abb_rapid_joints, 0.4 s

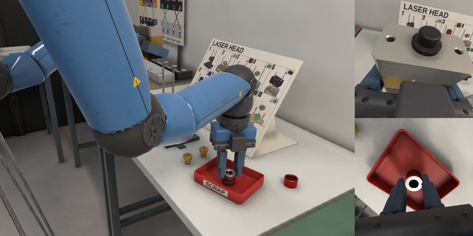R joints -13 13 79 0 -92 135, 506 -112 40, 0 0 -100, 86 -52 0, 31. L joints 19 -4 115 34 -53 -34, 586 288 258, 90 -16 -40, -17 -99 0, 84. Torso joints 819. Base. Camera 15 -511 453, 58 71 -40, 77 -63 0
T_ROB_R: MoveAbsJ [-13.5,13.0,79.3,0.2,-92.1,134.6], vmax, fine, tool0;
T_ROB_R: g_MoveTo 30.8;
T_ROB_L: MoveAbsJ [19.3,-3.7,115.0,33.7,-53.3,-34.5], vmax, fine, tool0;
T_ROB_L: g_MoveTo 84.4;
Set_torso [819.0];
Set_base [0.0,0.0,0.0];

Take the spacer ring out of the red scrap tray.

T_ROB_R: MoveAbsJ [-13.4,12.9,82.2,0.2,-94.8,134.5], vmax, fine, tool0;
T_ROB_R: g_MoveTo 22.0;
T_ROB_L: MoveAbsJ [19.3,-3.9,115.6,33.6,-53.5,-34.3], vmax, fine, tool0;
T_ROB_L: g_MoveTo 75.0;
Set_base [0.1,0.1,0.0];
